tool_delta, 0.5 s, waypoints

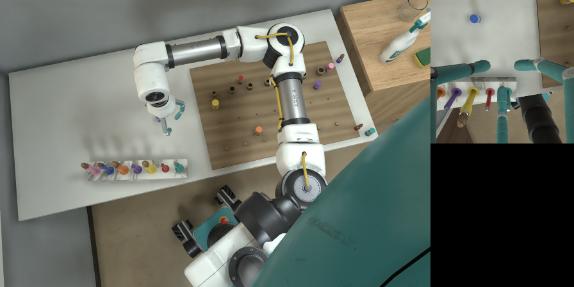R -156 1012 346, 1 100 1, 88 0 -47, 40, tips 0 -26 200, 23 13 200, -23 13 200. Base. Camera 1212, 0 97 26, 100 0 0

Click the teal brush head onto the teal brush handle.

R636672500499499500501t500500500i500500500m500500500 B500500500
